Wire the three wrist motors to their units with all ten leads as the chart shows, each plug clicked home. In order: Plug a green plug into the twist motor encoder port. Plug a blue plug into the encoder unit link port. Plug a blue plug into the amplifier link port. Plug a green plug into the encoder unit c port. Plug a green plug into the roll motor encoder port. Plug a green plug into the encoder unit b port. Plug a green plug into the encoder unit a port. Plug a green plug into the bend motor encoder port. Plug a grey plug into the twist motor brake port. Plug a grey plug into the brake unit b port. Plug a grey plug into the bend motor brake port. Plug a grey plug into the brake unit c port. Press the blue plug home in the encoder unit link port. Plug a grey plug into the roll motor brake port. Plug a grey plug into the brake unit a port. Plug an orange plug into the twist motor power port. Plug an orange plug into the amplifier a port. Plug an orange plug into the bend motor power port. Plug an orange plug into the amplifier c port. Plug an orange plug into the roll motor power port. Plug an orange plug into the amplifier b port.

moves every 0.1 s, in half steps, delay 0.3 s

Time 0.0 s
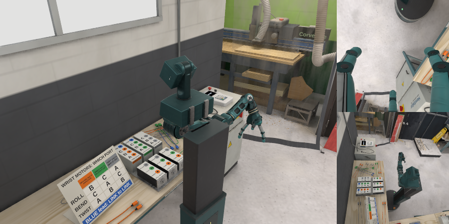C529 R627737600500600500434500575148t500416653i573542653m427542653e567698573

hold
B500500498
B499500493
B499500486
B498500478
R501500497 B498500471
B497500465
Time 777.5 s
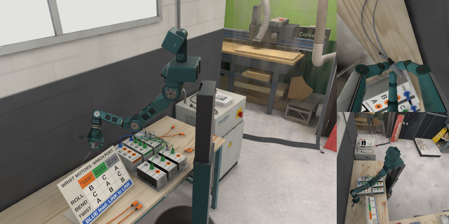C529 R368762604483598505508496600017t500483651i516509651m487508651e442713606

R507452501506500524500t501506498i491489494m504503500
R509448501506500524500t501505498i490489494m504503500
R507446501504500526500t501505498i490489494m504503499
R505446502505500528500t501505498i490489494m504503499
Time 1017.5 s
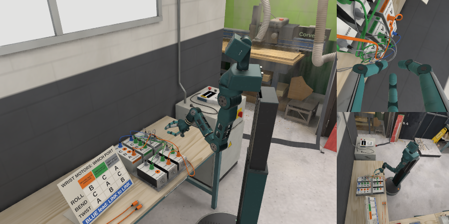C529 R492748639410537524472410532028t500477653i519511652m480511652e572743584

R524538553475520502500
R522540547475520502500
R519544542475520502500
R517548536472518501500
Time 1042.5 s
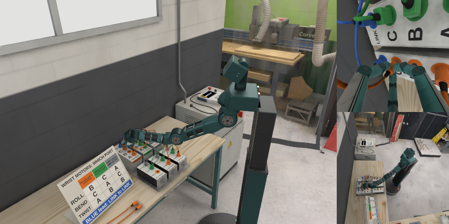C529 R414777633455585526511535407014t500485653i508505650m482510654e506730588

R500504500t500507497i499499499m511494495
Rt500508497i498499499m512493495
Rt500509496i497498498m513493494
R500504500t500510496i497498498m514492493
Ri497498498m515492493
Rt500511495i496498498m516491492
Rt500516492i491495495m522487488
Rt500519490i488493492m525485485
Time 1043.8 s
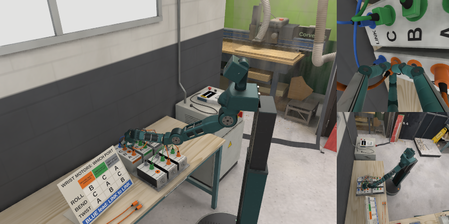C529 R414778633455585526511535407010t500485653i505503648m483510654e506730588

R499506503
R499508503
hold
R498508501
hold
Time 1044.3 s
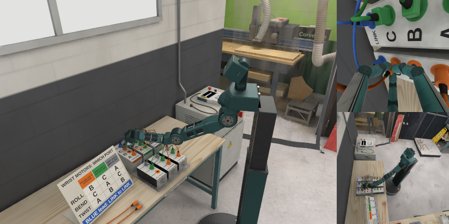C529 R414778633455585526511535407010t500485653i505503648m483510654e506730588

R498510501
hold
R499512503
hold
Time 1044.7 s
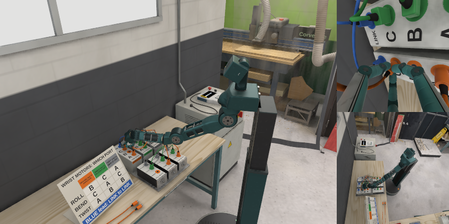C529 R414778633455585526511535407010t500485653i505503648m483510654e506729588

R499514503
hold
R500516500
hold
R499518503
hold
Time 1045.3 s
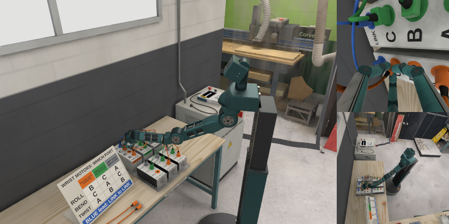C529 R414779633455585527511535407010t500485653i505503648m483510654e506729589

R499518503
R498516501
hold
hold
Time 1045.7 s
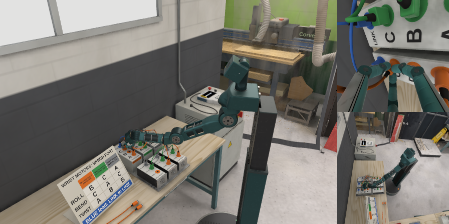C529 R414780633455585526511535407010t500485653i505503648m483510654e506729589

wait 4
R498512501
R498510501
R498508501
R500506500
R500504500
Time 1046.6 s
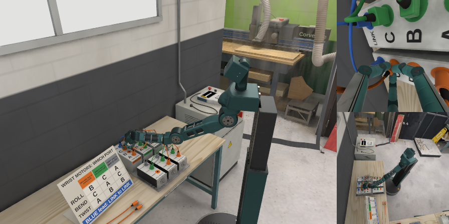C529 R414780633455585527511535407010t500485653i505503648m483510654e506729589

R501502502
R501500502
hold
R500498500t500516492i491495494m522487487
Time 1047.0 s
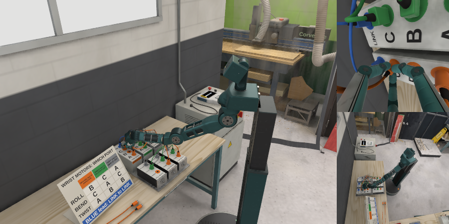C529 R414780633455585526511535407010t500485653i505503648m483510654e506730588

R500496500t500514493i494496496m519489489
hold
hold
hold
hold
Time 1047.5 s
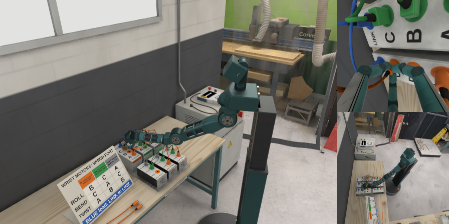C529 R414780633455586526511534407010t500485653i505503648m483510654e506730588

Rt500516492i492495495m521488488
Rt500517491i490494493m523486486
Rt500519490i488493492m525485485
hold
hold
R500496500
R500494500
hold
R501492502
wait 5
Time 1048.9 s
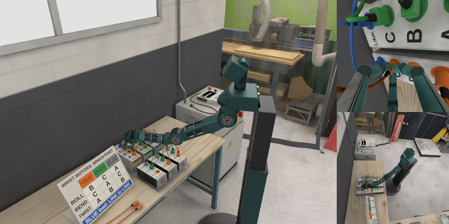C529 R414779633456586526512534407010t500485653i505503648m483510654e506730589

hold
hold
R500496500
R500498500i489493492
Rt500513493i494497496m519489489
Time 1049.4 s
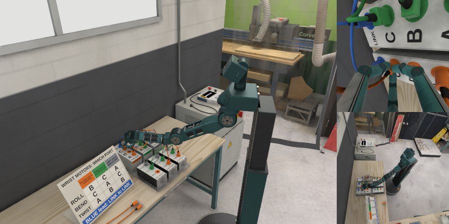C529 R414779633456586526512534407010t500485653i505503648m483510654e506730589

Rt500502497i505503501m508495495
Rt500495499i512507504m500500498
Rt500494499i514508504m499501498
Rt500495500
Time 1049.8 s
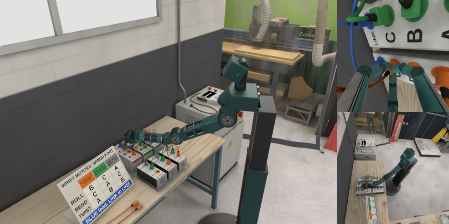C529 R414779633455586526511534407010t500485653i505503648m483510654e506729589

Rt500496500i505503501
hold
Rt500497500i501501500m499501500
R502498499
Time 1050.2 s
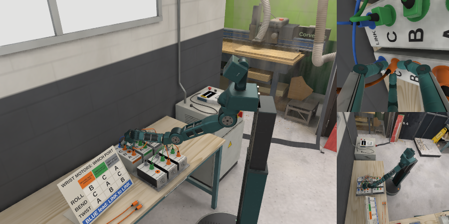C529 R414779634455585526511535407026t500479652i518510652m482511652e506729589

R504492498t500499500
R503490497t500501500
R501490497
R502490499
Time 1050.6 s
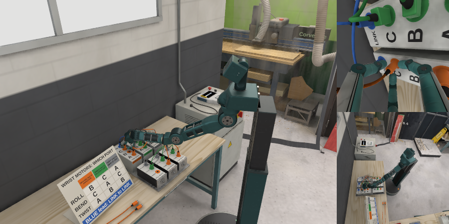C529 R414779634455585526511535407029t500476652i519511652m481511652e506730589

R504488498t500499500i502501500m498501500
R508482494
R514476488
R518472486
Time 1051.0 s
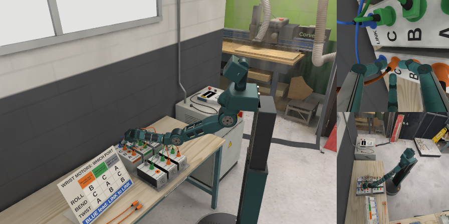C529 R414776633455585526511535407029t500477652i520511652m480511652e507731588

R518472486
R518472486
R516472487t500499501
R518472486
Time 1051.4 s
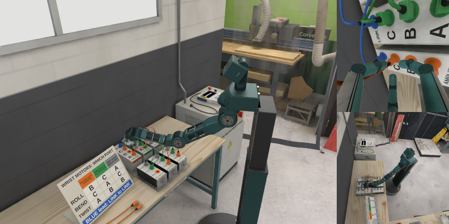C529 R417772631455585526511535407032t500476652i521512652m479512652e509735587

R518472486
R520474485
R516474487t500501499
R510486492
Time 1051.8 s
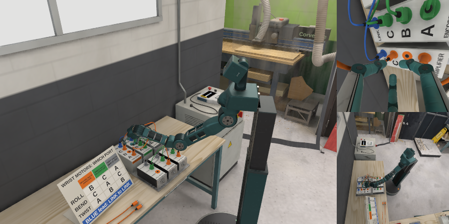C529 R421766628455585526511535407033t500475653i521512652m479512652e512739585

hold
R500500500
hold
hold
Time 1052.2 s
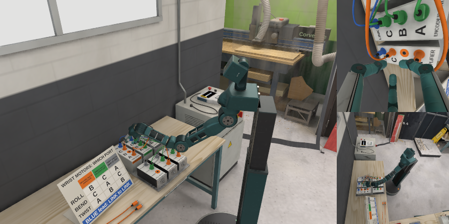C529 R424761626455585526511535407032t500476652i521512652m479512652e513741584

hold
hold
hold
hold
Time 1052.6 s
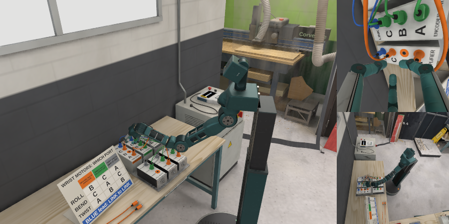C529 R424761626455585526511535407032t500476652i521512652m479512652e513741584

hold
hold
hold
hold
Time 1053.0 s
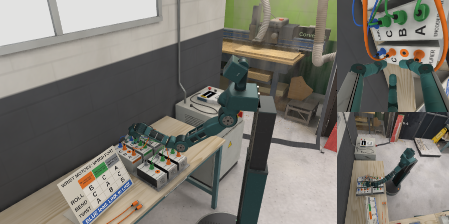C529 R424761626455585526511535407032t500476652i521512652m479512652e513741584

hold
R500496500
R500486500e500488500
R500472500e500472500
R500458500e500460500
R502450499e498456501
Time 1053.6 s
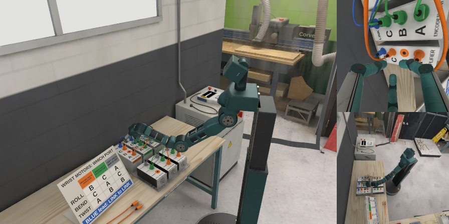C529 R424761626455585526511535407032t500476652i521512652m479512652e513741584

R502450499e498456501
R500456500e500456500
R500456500e500456500
R500456500e500456500
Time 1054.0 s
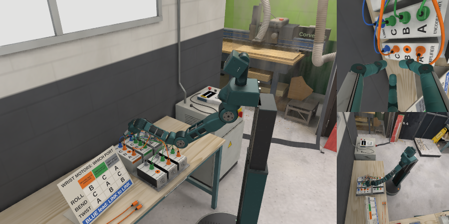C529 R424752626455585526511535407032t500476652i521512652m479512652e513733584

R500456500e500456500
R500456500e500456500
R500458500e500458500
R500460500e500460500
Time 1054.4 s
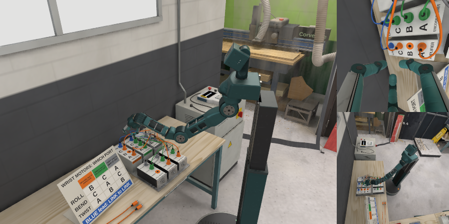C529 R424742626455585526511535407032t500476652i521512652m479512652e513724584

R500460500e500460500
R500460500e500460500
R500464500e502460499
R500474500e504464500
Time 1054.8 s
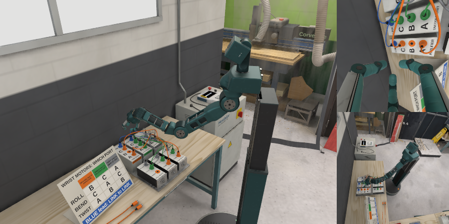C529 R424733626455585526511535407032t500476652i521512652m479512652e513715584

hold
hold
hold
hold
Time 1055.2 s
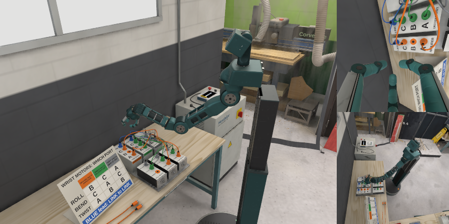C529 R424726626455585526511535407032t500476652i521512652m479512652e513706584

hold
R511504489498502496500
R525512477496502491500
R538522461493504488500
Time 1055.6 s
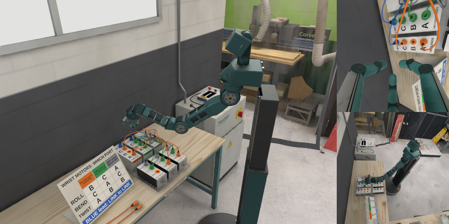C529 R424727626455585526511535407032t500476652i521512652m479512652e513706584

R545528451491506484500
R549532447490506480500
R552530448490506480500
R552532448488506481500
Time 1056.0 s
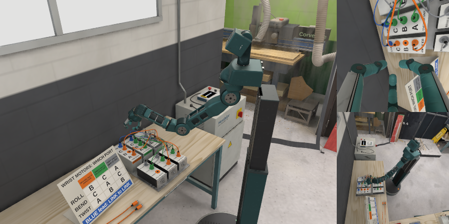C529 R430730620461589524511531405032t500476652i521512652m479512652e515708582

R552530448488506481500
R550532449488504481500
R550534449490504480500
R551536451490506480500
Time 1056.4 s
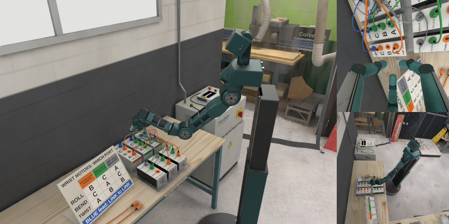C529 R441737608475595518511522403032t500476652i521512652m479512652e518712578

R549538451488506481500
R544546456489508483500
R540554462489510485500
R532564472491516489500
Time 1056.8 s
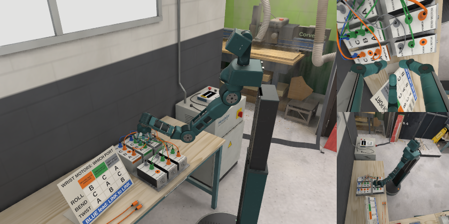C529 R453745598488599512509513401032t500476652i521512652m479512652e521715574

R521570483491524493500
R511568491493528499500
R506560498494528502500
R503544501497522503500
